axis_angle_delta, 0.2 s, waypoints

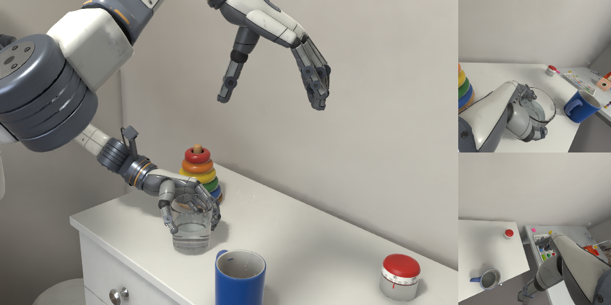R 525 -80 1180, 0 0 -100, 100 0 0, 96, tips 15 -12 123, 21 106 124, 4 106 125, -13 107 122, -28 104 102. L 418 130 859, 34 -80 -49, -93 -37 -3, 62, tips 15 -8 124, 20 -84 125, 4 -86 125, -12 -87 122, -28 -83 109. Camera 459 -736 1383, 2 92 -40, 100 -1 3

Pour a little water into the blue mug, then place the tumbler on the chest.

right position: 0.0 0.0 0.0
left position: -0.1 0.0 -0.4; rotation: 0.83 0.55 -0.09 0.2; gripper: 4.8; thumb: 0.2 -3.2 -0.5; index: 0.0 1.9 -0.2; middle: 0.0 1.2 -0.2; ring: 0.0 0.5 0.0; little: 0.0 0.1 0.0
